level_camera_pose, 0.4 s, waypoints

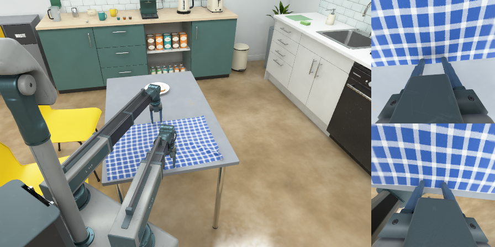R -88 1019 990, 0 100 -1, 97 0 25, 45. L -190 1019 1402, 0 100 -1, -98 0 -22, 45. Camera 1763, 0 59 80, 100 0 0
R478755498500600499597500525045 L452755601500600499402500478045

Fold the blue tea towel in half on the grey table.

R478755498500600499597500525038 L452755601500600499402500478035
